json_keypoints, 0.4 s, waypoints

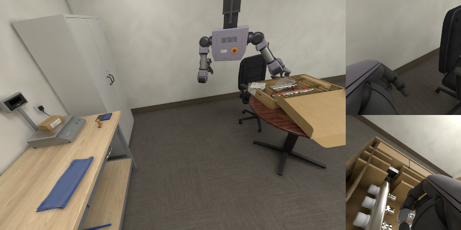R 390 -611 170, 1 -6 -100, 18 -98 6, 0, tips 13 36 109, 21 47 108, 5 45 63, -12 43 56, -28 40 51. L 380 193 243, 1 -50 -86, -99 -13 6, 25, tips 15 -19 124, 23 -74 126, 5 -44 74, -11 -40 66, -27 -38 59. Base. Camera -1533 -51 900, 75 36 -55, 34 -93 -13
{"right": {"points": [389.0, -603.8, 289.5, 388.5, -601.0, 169.2, 392.1, -620.6, 170.3], "thumb": [13.2, 36.0, 109.1], "index": [20.9, 47.0, 108.3], "middle": [5.0, 44.8, 62.7], "ring": [-11.8, 42.6, 55.8], "little": [-27.8, 40.2, 50.7]}, "left": {"points": [378.6, 253.5, 346.3, 358.0, 190.2, 243.9, 402.6, 196.0, 241.3], "thumb": [14.8, -18.9, 124.4], "index": [22.9, -73.8, 125.5], "middle": [5.0, -44.0, 73.7], "ring": [-11.3, -39.8, 66.3], "little": [-27.1, -37.6, 59.3]}, "base": [0.0, 0.0, 0.000]}

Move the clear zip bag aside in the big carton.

{"right": {"points": [388.7, -603.6, 290.2, 388.2, -600.7, 169.8, 391.9, -620.9, 171.0], "thumb": [16.1, 43.5, 105.8], "index": [19.9, 40.9, 104.3], "middle": [5.0, 44.6, 62.9], "ring": [-11.6, 42.7, 55.8], "little": [-27.6, 40.3, 50.7]}, "left": {"points": [378.4, 253.4, 360.7, 357.8, 190.1, 258.4, 402.4, 195.8, 255.8]}}
